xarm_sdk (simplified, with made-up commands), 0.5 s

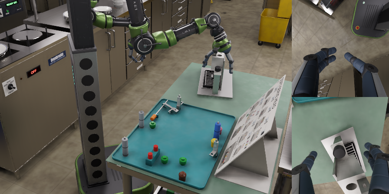R 514 -300 1060, -6 1 -100, -69 72 5, 120, tips 0 -70 146, 12 68 147, -12 68 146. L 250 227 911, 19 1 -98, -98 -4 -19, 20, tips 0 19 145, 12 -18 147, -12 -18 147. Base. Camera -266 -1610 1772, 25 82 -51, 96 -29 0
right.set_servo_cartesian([513.5, -299.8, 1059.6, 177.1, -1.9, -136.4])
right.set_gripper_position(811)
right.move_thumb(0.0, -69.5, 145.6)
right.move_index(11.5, 67.8, 146.6)
right.move_middle(-11.5, 67.9, 146.4)
left.set_servo_cartesian([249.5, 226.9, 910.6, -168.8, 0.1, -87.7])
left.set_gripper_position(137)
left.move_thumb(0.0, 19.0, 145.3)
left.move_index(11.5, -18.4, 147.0)
left.move_middle(-11.5, -18.4, 147.0)
base.move(0.0, 0.0, 0.0)

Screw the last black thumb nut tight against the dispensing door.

right.set_servo_cartesian([490.7, -282.2, 1070.9, 170.6, -0.4, -131.4])
right.move_thumb(0.0, -68.6, 145.3)
right.move_index(11.5, 67.5, 146.5)
right.move_middle(-11.5, 68.3, 146.3)
left.set_servo_cartesian([249.6, 226.9, 910.6, -168.8, 0.0, -87.7])
left.set_gripper_position(140)
left.move_thumb(0.0, 19.2, 145.3)
left.move_index(11.5, -18.3, 147.0)
left.move_middle(-11.5, -18.3, 147.0)
base.move(0.0, -0.1, 0.0)
